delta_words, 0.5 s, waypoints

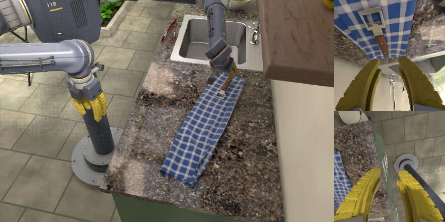R -256 655 602, 0 100 1, -89 -1 45, 43. L 273 761 954, 32 82 48, -85 2 53, 46. Camera 837, 0 73 68, 100 0 0

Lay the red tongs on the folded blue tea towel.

R away 1 tipaway 0 close 1 L left 76 up 25 away 125 tipnear 20 ccw 7 tipleft 10 open 9
